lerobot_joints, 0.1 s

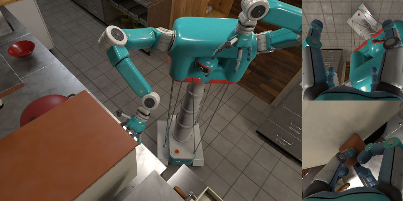R joints 110 71 -121 110 61 -70 -66, 534 -424 307, 49 -49 -72, -51 51 -70, 7, tips 0 0 124, 20 0 91, 0 20 91, -20 0 91. L joints 132 33 -68 83 -47 105 -2, 290 -4 582, 0 0 -100, 0 -100 0, 126, tips 0 73 123, 73 0 123, 0 -73 123, -73 0 123. Torso joints 595. Camera 925 -334 1112, -61 2 -79, -2 100 4
{"right_j1.pos": 110.1, "right_j2.pos": 71.1, "right_j3.pos": -121.1, "right_j4.pos": 110.1, "right_j5.pos": 60.5, "right_j6.pos": -69.7, "right_j7.pos": -66.2, "right_grip.pos": 5, "right_thumb_x.pos": 0.0, "right_thumb_y.pos": -0.3, "right_thumb_z.pos": 123.7, "right_index_x.pos": 19.7, "right_index_y.pos": 0.0, "right_index_z.pos": 90.5, "right_middle_x.pos": 0.0, "right_middle_y.pos": 19.8, "right_middle_z.pos": 91.2, "right_ring_x.pos": -19.7, "right_ring_y.pos": 0.0, "right_ring_z.pos": 90.5, "left_j1.pos": 131.7, "left_j2.pos": 33.4, "left_j3.pos": -68.0, "left_j4.pos": 82.7, "left_j5.pos": -46.6, "left_j6.pos": 104.8, "left_j7.pos": -2.1, "left_grip.pos": 100, "left_thumb_x.pos": 0.0, "left_thumb_y.pos": 72.7, "left_thumb_z.pos": 123.1, "left_index_x.pos": 72.8, "left_index_y.pos": 0.0, "left_index_z.pos": 123.1, "left_middle_x.pos": 0.0, "left_middle_y.pos": -72.8, "left_middle_z.pos": 123.1, "left_ring_x.pos": -72.8, "left_ring_y.pos": 0.0, "left_ring_z.pos": 123.1, "t1.pos": 594.7}

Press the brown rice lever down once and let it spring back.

{"right_j1.pos": 109.7, "right_j2.pos": 70.9, "right_j3.pos": -121.2, "right_j4.pos": 110.1, "right_j5.pos": 60.3, "right_j6.pos": -69.5, "right_j7.pos": -65.9, "right_grip.pos": 5, "right_thumb_x.pos": 0.0, "right_thumb_y.pos": 0.4, "right_thumb_z.pos": 122.6, "right_index_x.pos": 19.8, "right_index_y.pos": 0.0, "right_index_z.pos": 90.4, "right_middle_x.pos": 0.0, "right_middle_y.pos": 19.6, "right_middle_z.pos": 91.4, "right_ring_x.pos": -19.8, "right_ring_y.pos": 0.0, "right_ring_z.pos": 90.4, "left_j1.pos": 131.6, "left_j2.pos": 33.3, "left_j3.pos": -68.0, "left_j4.pos": 82.6, "left_j5.pos": -46.6, "left_j6.pos": 104.8, "left_j7.pos": -2.2, "left_grip.pos": 100, "left_thumb_x.pos": 0.0, "left_thumb_y.pos": 72.7, "left_thumb_z.pos": 123.1, "left_index_x.pos": 72.8, "left_index_y.pos": 0.0, "left_index_z.pos": 123.1, "left_middle_x.pos": 0.0, "left_middle_y.pos": -72.8, "left_middle_z.pos": 123.1, "left_ring_x.pos": -72.8, "left_ring_y.pos": 0.0, "left_ring_z.pos": 123.1, "t1.pos": 594.6}
